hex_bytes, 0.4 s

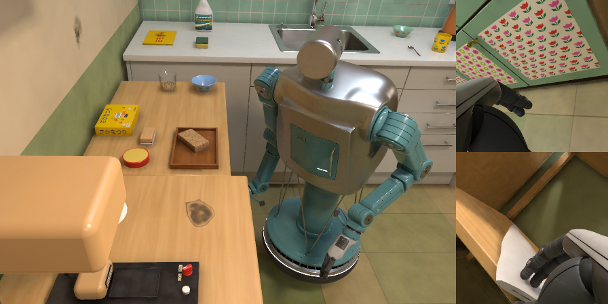R 20 1207 1210, -50 85 -20, -78 -53 -32, 29, tips 16 25 124, 24 68 126, 6 69 126. L 417 1071 813, 0 100 0, 68 0 73, 96, tips 15 12 123, 21 -106 124, 4 -106 125. Camera 1519, 2 58 82, 100 -3 0

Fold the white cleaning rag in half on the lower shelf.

7FF8537A4800800800DBB7FA83F8018017A8802800798803800800800800800800000800800800800800800800800800
